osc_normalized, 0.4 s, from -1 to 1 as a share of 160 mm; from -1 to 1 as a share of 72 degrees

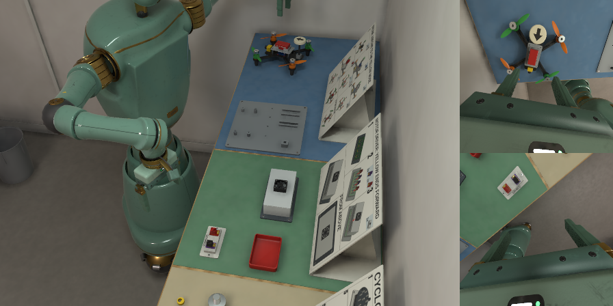R 539 -435 1067, 0 0 -100, 0 -100 0, 110. L 283 575 1101, 1 0 -100, 13 -99 0, 66. Base. Camera 1234 -983 2006, -46 56 -68, 80 60 -4

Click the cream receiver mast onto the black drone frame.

[0.000, 0.000, 0.000, 0.000, 0.000, 0.000, -1.00, -0.007, -0.006, 0.010, 0.000, 0.000, 0.000, -0.19, 0.000, 0.000, 0.000]
